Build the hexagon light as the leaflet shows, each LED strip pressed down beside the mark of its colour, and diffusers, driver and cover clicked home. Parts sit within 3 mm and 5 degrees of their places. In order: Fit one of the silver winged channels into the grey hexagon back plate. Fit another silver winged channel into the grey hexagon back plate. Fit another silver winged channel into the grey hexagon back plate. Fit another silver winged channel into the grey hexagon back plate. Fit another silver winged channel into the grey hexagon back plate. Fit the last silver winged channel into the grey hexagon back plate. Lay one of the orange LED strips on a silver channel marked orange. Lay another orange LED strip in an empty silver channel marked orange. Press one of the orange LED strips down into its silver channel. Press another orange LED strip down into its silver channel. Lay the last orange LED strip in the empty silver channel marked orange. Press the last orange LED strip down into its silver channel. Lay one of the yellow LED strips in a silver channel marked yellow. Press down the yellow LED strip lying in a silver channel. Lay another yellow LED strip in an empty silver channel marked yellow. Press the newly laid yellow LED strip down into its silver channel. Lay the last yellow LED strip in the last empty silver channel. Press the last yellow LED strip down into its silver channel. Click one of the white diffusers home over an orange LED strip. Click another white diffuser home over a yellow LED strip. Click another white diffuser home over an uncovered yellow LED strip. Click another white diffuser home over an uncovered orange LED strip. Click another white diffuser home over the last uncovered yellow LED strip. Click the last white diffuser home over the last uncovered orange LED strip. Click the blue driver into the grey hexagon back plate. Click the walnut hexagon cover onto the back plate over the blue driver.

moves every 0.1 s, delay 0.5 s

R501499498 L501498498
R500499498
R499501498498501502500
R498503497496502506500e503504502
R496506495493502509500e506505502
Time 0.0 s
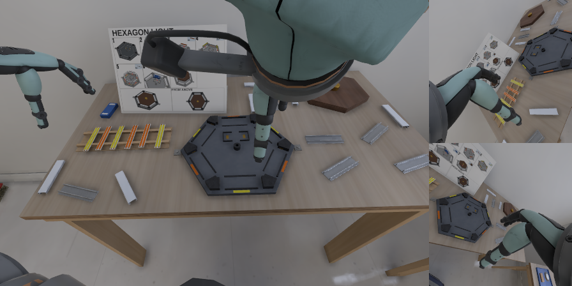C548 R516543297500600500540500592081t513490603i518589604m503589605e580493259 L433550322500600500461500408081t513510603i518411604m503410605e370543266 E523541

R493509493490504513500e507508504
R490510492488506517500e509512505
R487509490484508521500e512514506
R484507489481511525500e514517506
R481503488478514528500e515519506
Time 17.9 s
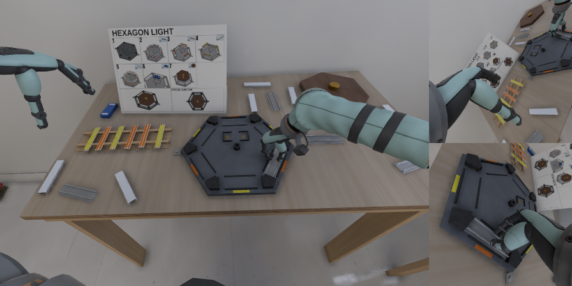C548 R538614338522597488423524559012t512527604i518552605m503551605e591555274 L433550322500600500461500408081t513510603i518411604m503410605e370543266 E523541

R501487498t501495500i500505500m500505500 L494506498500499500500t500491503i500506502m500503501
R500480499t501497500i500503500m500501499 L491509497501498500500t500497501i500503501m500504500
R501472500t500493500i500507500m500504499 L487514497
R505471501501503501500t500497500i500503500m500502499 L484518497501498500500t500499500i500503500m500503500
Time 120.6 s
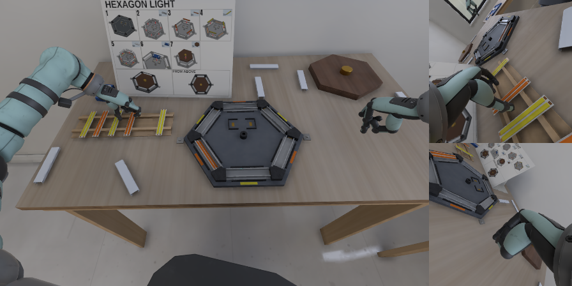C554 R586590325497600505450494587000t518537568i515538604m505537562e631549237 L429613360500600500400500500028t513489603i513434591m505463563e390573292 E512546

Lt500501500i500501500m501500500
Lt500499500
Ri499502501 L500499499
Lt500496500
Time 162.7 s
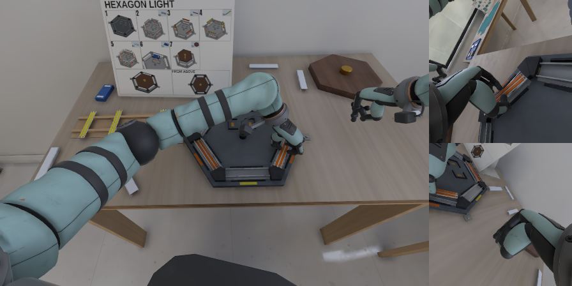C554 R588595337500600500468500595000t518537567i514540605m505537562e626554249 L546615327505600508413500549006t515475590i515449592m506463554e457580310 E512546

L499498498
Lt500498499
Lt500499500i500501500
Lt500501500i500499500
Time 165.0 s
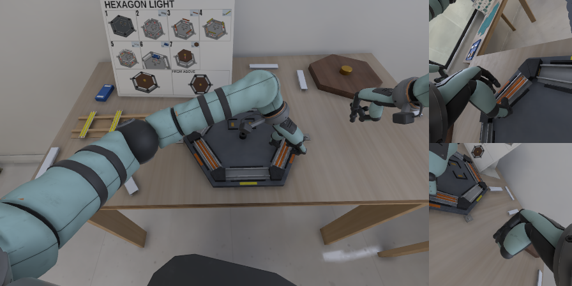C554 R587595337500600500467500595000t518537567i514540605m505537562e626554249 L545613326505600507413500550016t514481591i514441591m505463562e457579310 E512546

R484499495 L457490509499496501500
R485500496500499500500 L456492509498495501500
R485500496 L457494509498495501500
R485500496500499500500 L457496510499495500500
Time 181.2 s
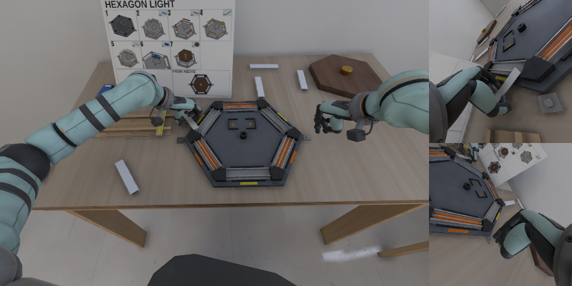C554 R565599331500600500462500592000t518537567i515540604m505537562e623557255 L477620361505600504412506453009t514477590i515447592m506463561e402581298 E512546

L494485499500502500500
L488481499500504500500
L478482498500507500500
L469485497500510500500
L464489497500512500500
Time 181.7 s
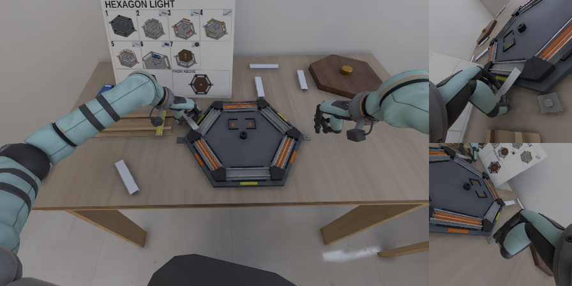C554 R565599331500600500462500592000t518537567i515540604m505537562e623557255 L477620361505600504412506453008t514476590i515448592m506463560e402580298 E512546

L462494497499513500500
L461497498499514500500
L461500498500514500500
L464502498500512500500
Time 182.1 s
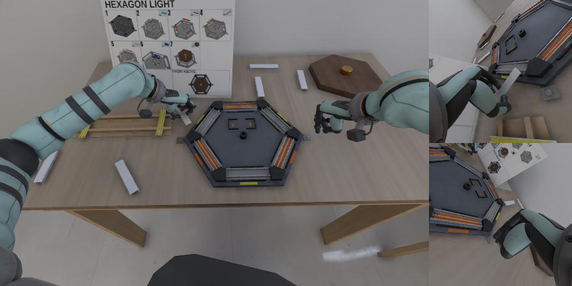C554 R565599331500600500462500592000t518537567i515540604m505537562e623557255 L471613361505600503409506459008t514476590i515448592m506463560e398576298 E512546

L467504498499511500500
L472506498499509501500
L478508498500507501500
L485509498500505500500
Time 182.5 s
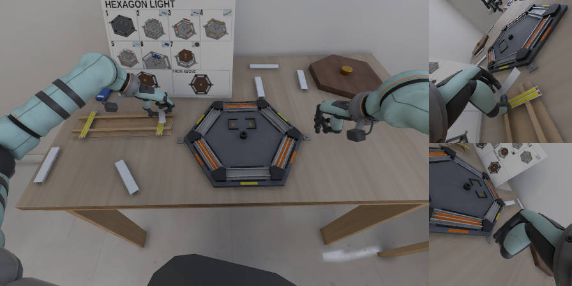C554 R565599332500600500462500592000t518537567i515540604m505537562e624557255 L455611360506600502403506478008t514476590i515448592m506463559e392572294 E512546

L491509498500503500500
L496506499
L500504499500501501500
hold
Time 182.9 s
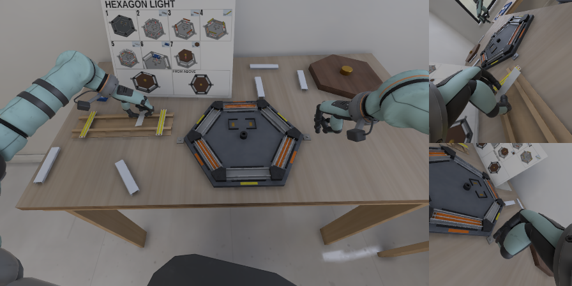C554 R565599332500600500462500592000t518537567i515540604m505537562e624557255 L441613360507600501400507495008t514476590i515448592m506463559e390572292 E512546

L500500499
L500500499
L500500499
L500500499
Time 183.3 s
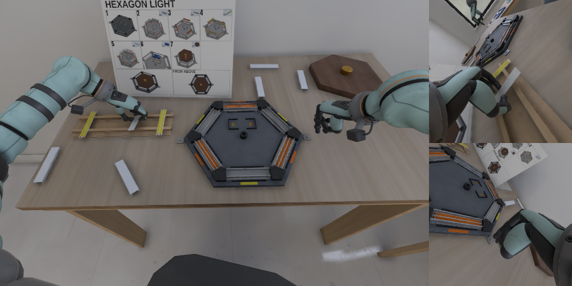C554 R565599331500600500462500592000t518537567i515540604m505537562e624557255 L436617360507600501400507500008t514476590i515448592m506463559e390573292 E512546

L500501499
hold
L500500499
hold
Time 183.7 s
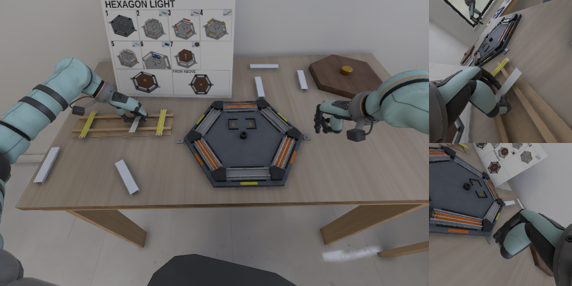C554 R565599331500600500462500592000t518537567i515540604m505537562e624557255 L436618360506600500400506501008t514476590i515448592m506463559e391574292 E512546

L501499498
L501499498
hold
hold
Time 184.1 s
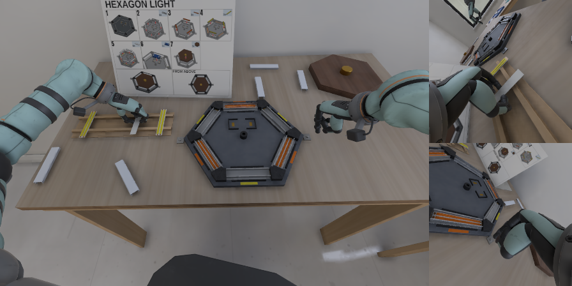C554 R565599331500600500462500592000t518537567i515540604m505537562e624557255 L436619360506600500400506501008t514476590i515448592m506463559e391574292 E512546

Li500501500
Lt501500500i500501500
L500499499t500501500i500499500
Lt500502500i500498500
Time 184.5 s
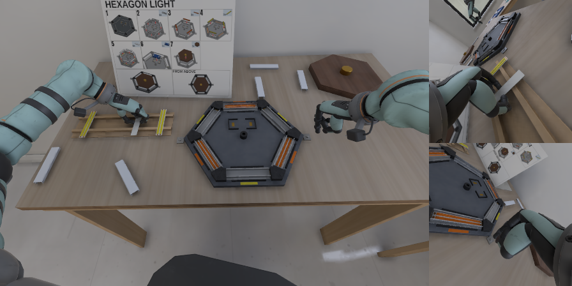C554 R565599331500600500462500592000t518537567i515540604m505537562e624557255 L436620360506600500400506501008t514476590i515448592m506463559e391574292 E512546

Lt499503500i500497499
Lt499504500i499497500
Li499495500m500500501
Lm500500502
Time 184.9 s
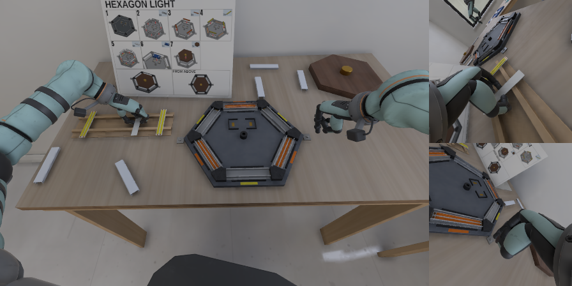C554 R565599331500600500462500592000t518537567i515540604m505537562e624557255 L436620360506600500400506501008t515476590i515448592m506463559e391574292 E512546

hold
Lm500500502
hold
hold
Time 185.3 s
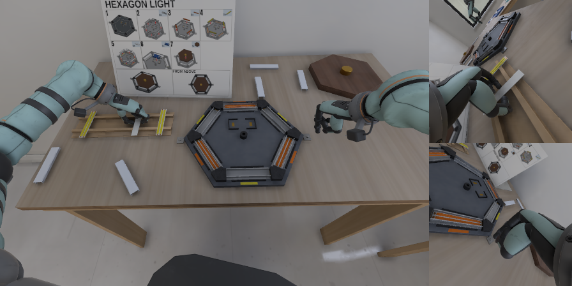C554 R565599331500600500462500592000t518537567i515540604m505537562e624557255 L436620360506600500400506501012t514479590i515445592m506463559e391574292 E512546

L501496499
L501493498
L500490496
L500488494
L500489489
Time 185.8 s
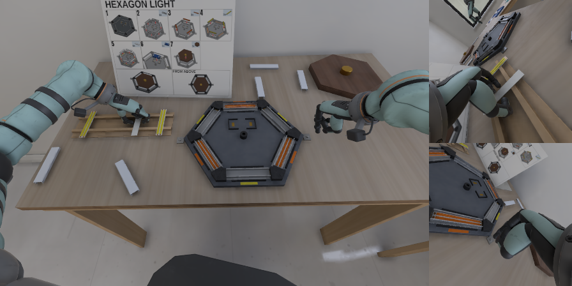C554 R565599331500600500462500592000t518537567i515540604m505537562e624557255 L436620360506600500400506501016t514481590i514441592m506463562e391574292 E512546

L500491483
L501494481
L501498481
L500502484
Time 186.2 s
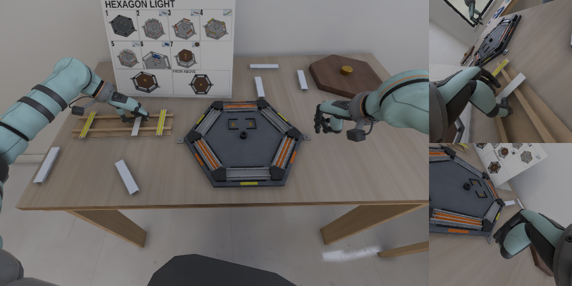C554 R565599331500600500462500592000t518537567i515540604m505537562e624557255 L436617359506600501400506501016t514481590i514441592m506463562e390573292 E512546

L499505488
L500506492
L501505496
L500503497
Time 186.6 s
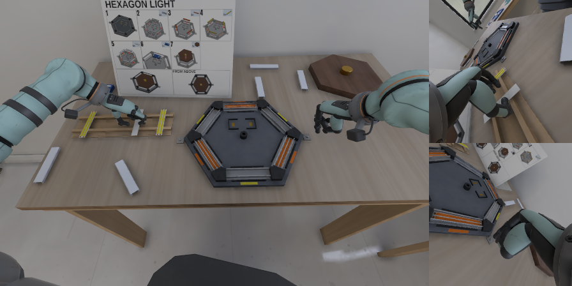C554 R565599332500600500462500592000t518537567i515540604m505537562e624557255 L436615352506600501400506501016t514481590i514441592m506463562e385571287 E512546

L500502498
L500500499500499500500
L500499499
hold
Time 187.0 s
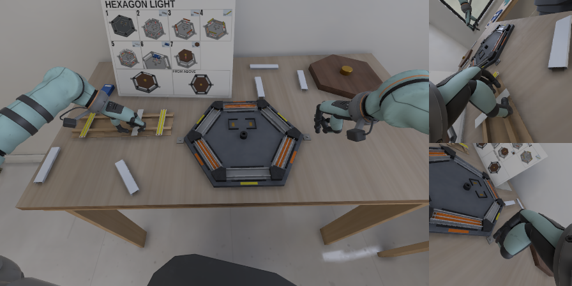C554 R565599332500600500462500592000t518537567i515540604m505537562e624557255 L436617348506600501400506501016t514481590i514441592m506463562e383572283 E512546

hold
L501499499
L501500499
L501501498500499500500
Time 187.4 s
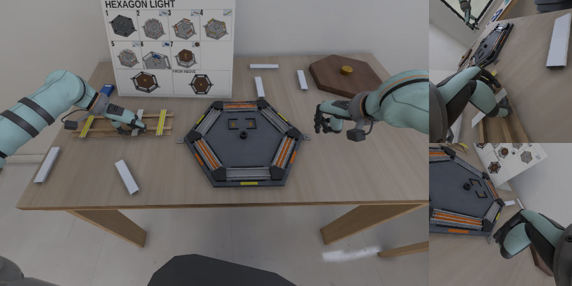C554 R565599332500600500462500592000t518537567i515540604m505537562e624557255 L436618348506600500400506500016t514481590i514441592m506463562e383573283 E512546

hold
L501500498
L501500499
hold
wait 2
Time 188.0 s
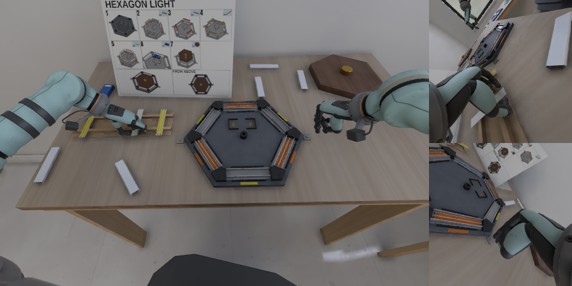C554 R565599332500600500462500592000t518537567i515540604m505537562e624557255 L436619348506600500400506499016t514481590i514441592m506463562e383573282 E512546

L500499499
Lt501497500i501503500
L500499499t501495500i501505500
Li501505500
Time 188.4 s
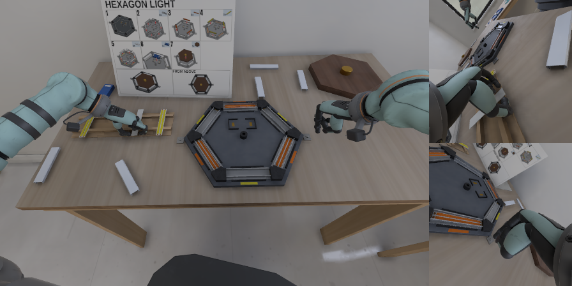C554 R565599332500600500462500592000t518537567i515540604m505537562e624557255 L436620348506600500400506499016t514481590i514441592m506463562e383573282 E512546

Li500505500
Lt500498500i500505500
Lt500498500i500505500
Lt500501499i501502499
Li500501498m500500498
hold
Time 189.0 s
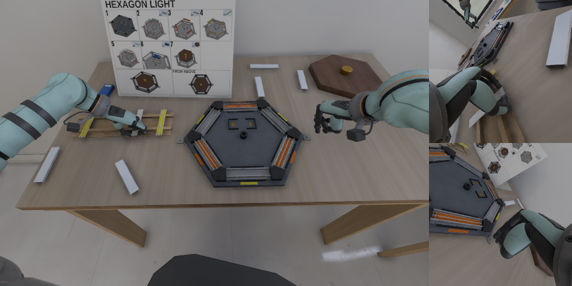C554 R565599332500600500462500592000t518537567i515540604m505537562e624557255 L436620348506600500400506499010t515477591i515446592m506463562e383574282 E512546

Lt500498500i500502500m500500498
Li500502500m500500498
hold
hold
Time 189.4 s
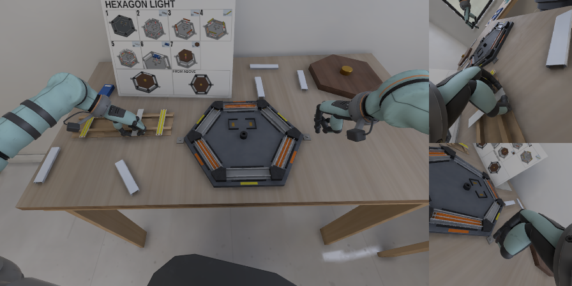C554 R565599332500600500462500592000t518537567i515540604m505537562e624557255 L436620348506600500400506499009t514477591i515449592m506463562e383574282 E512546

L500497499
L500495499
L501493499
L501491499
